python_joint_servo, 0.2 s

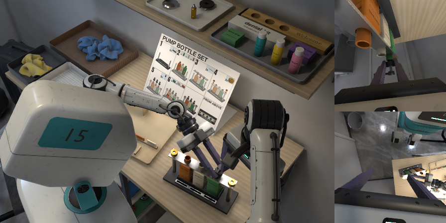R joints 141 34 -100 80 131 -115 52, 395 -195 470, 0 0 -100, 0 100 0, 128. L joints 80 44 -88 96 -59 41 131, 514 11 167, 12 -82 -57, 99 15 -1, 31. Torso joints 377. Base. Camera 16 -464 1226, 35 57 -74, 84 -54 -1
right.servo_j([2.469, 0.586, -1.744, 1.403, 2.279, -2.007, 0.914])
right.gripper.move(0.128)
left.servo_j([1.392, 0.773, -1.539, 1.669, -1.022, 0.715, 2.281])
left.gripper.move(0.031)
torso.move(0.377)
base.move(0.000, 0.000, 0.000)

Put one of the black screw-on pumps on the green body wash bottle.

left.servo_j([1.392, 0.772, -1.547, 1.673, -1.037, 0.706, 2.286])
left.gripper.move(0.025)
